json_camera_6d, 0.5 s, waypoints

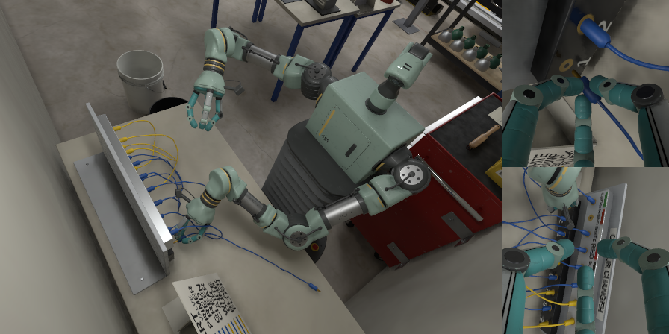R -141 -122 841, -22 98 3, -69 -13 -71, 26, tips 0 -21 147, 19 11 146, -18 10 147. L -219 221 932, -59 76 26, -29 -50 82, 10, tips 0 14 146, 9 -5 145, -11 -9 146. Base. Camera 1018, 20 -53 -83
{"right": {"position": [-0.141, -0.122, 0.841], "rotation": [0.687, 0.174, -0.705, -0.693, -0.134, -0.708], "gripper": 0.026, "thumb": [0.000, -0.021, 0.147], "index": [0.019, 0.011, 0.146], "middle": [-0.018, 0.010, 0.147]}, "left": {"position": [-0.219, 0.221, 0.932], "rotation": [-0.756, -0.406, -0.513, -0.285, -0.501, 0.817], "gripper": 0.010, "thumb": [0.000, 0.014, 0.146], "index": [0.009, -0.005, 0.145], "middle": [-0.011, -0.009, 0.146]}, "base": [0.000, 0.000, 0.000]}

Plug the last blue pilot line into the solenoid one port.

{"right": {"position": [-0.141, -0.122, 0.841], "rotation": [0.687, 0.174, -0.705, -0.693, -0.133, -0.709], "gripper": 0.027, "thumb": [0.000, -0.022, 0.147], "index": [0.019, 0.011, 0.147], "middle": [-0.018, 0.011, 0.147]}, "left": {"position": [-0.224, 0.226, 0.928], "rotation": [-0.757, -0.402, -0.515, -0.288, -0.503, 0.815], "gripper": 0.000, "thumb": [0.000, 0.010, 0.145], "index": [0.009, -0.006, 0.144], "middle": [-0.008, -0.004, 0.144]}, "base": [0.000, 0.000, 0.000]}
